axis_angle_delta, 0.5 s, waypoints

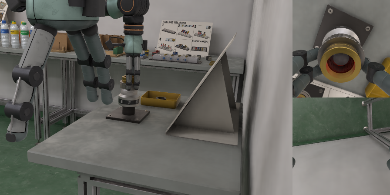R 547 -236 1063, 0 0 -100, 0 100 0, 126, tips 0 -75 146, 12 74 147, -12 74 147. L 362 333 958, 1 0 -100, -45 89 0, 47, tips 0 33 145, 12 -35 146, -12 -28 146. Base. Camera 761 -515 1170, -37 89 -27, 92 39 4

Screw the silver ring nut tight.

right position: -0.3 -0.2 0.1; rotation: 0.59 -0.81 -0.01 0.2
left position: -0.8 -0.3 0.0; rotation: -0.25 0.61 -0.75 1.2; gripper: 5.6; thumb: 0.0 0.5 0.0; index: 0.0 -0.5 0.0; middle: 0.0 -0.5 0.0
base: 0.0 0.0 0.0
